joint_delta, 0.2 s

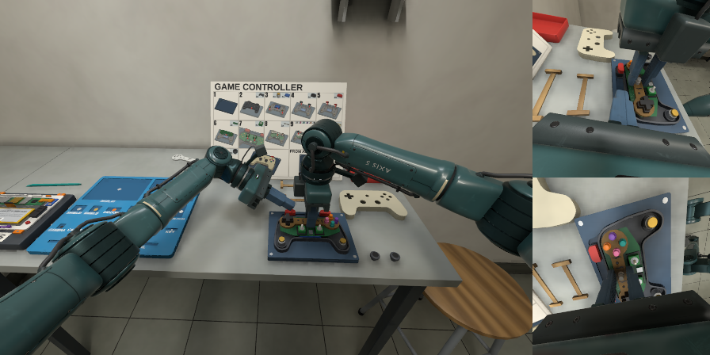R joints 79 25 -78 82 -101 96 -32, 518 -105 42, 0 0 -100, -100 4 0, 19. L joints 63 6 -51 44 107 -79 -82, 562 -58 47, -20 -85 -48, -97 24 -1, 0. Torso joints 253. Base. Head 0 36. Camera 116 0 448, 81 0 -58, 0 -100 0

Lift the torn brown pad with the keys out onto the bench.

R501499500497501501498495 L499498495495494501498501
